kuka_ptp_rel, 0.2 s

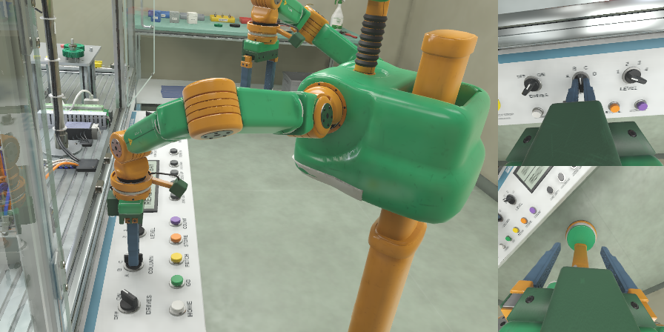R joints 114 1 -72 86 -66 108 -87, 277 30 1016, 0 0 -100, 0 -100 0, 80. L joints -15 106 -16 102 101 -56 54, 279 392 788, 0 0 -100, 70 -71 0, 9. Torso joints 719. Camera -239 828 1314, 49 -76 -44, -81 -58 9

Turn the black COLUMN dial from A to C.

R: PTP_REL {A1 -0.03, A2 0.08, A3 0.00, A4 0.04, A5 -0.01, A6 0.00, A7 -0.03}
L: PTP_REL {A1 1.05, A2 -1.41, A3 0.03, A4 -0.05, A5 -1.34, A6 -1.28, A7 -15.13}
L: GRIP(0.0)
